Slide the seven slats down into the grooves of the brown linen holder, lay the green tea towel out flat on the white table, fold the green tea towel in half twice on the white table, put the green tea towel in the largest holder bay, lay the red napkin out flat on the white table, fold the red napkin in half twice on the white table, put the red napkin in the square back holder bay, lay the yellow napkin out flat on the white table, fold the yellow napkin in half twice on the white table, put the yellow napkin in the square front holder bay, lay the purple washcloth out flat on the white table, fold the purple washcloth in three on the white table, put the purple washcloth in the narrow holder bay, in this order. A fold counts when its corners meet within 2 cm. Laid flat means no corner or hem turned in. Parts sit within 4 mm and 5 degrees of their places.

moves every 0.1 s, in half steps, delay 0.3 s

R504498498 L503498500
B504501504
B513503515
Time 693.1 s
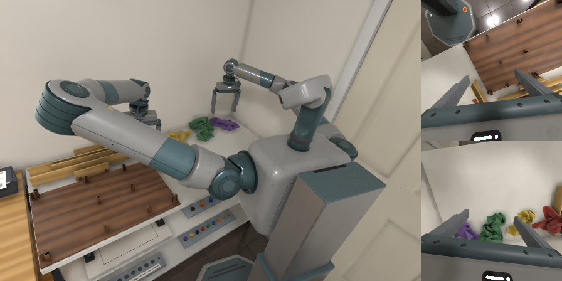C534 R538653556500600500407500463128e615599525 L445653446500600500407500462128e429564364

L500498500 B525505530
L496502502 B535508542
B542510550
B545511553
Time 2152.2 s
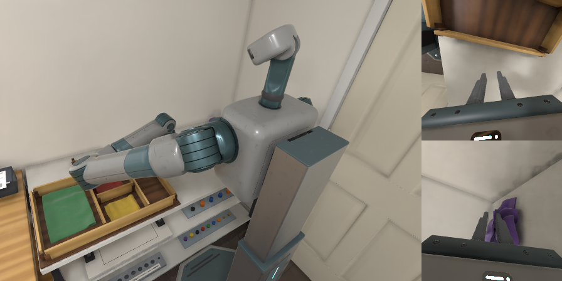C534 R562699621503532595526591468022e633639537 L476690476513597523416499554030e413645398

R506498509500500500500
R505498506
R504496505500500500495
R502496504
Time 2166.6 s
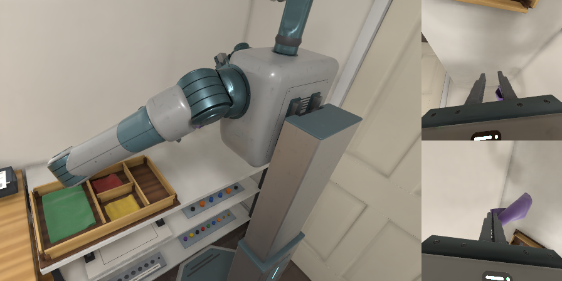C534 R504607545444573539546567442003e618581549 L477665492538571559419495558035e417618374

L509520537533498470500
L506520535531496473500e534540501
L503516530524496478500
L503512520519496485500
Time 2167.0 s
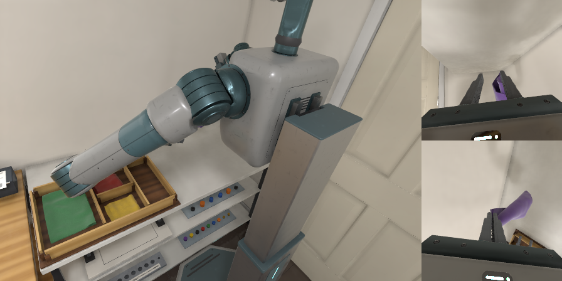C534 R504607545444573539546567442003e618581549 L479668498548552570419497558048e420622370

L503504512513498490500
L502500504506498495505
hold
L501498498500500500497
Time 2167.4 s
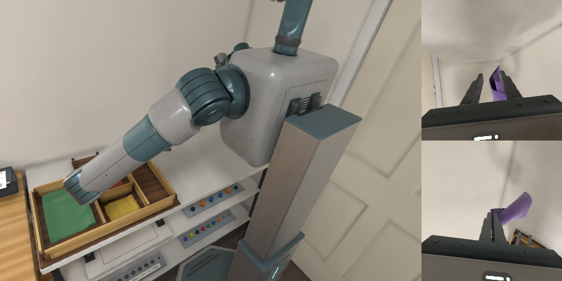C534 R504607545444573539546567442003e618581549 L479672503553534577418500557048e427629370

hold
hold
hold
hold
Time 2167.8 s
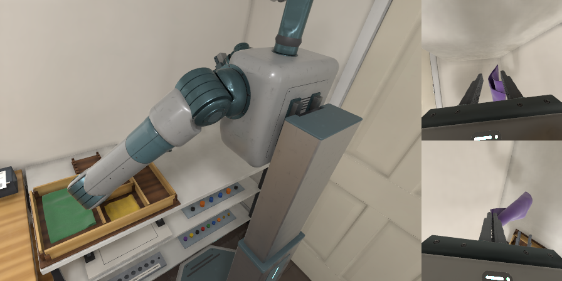C534 R504607545444573539546567442003e618581549 L479672504553531579417500556050e430632369

hold
hold
hold
L503498500
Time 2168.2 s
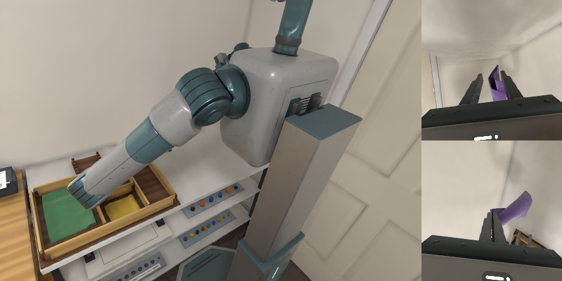C534 R504607545444573539546567442003e618581549 L479672504554531579417500556050e430632369

hold
hold
hold
hold
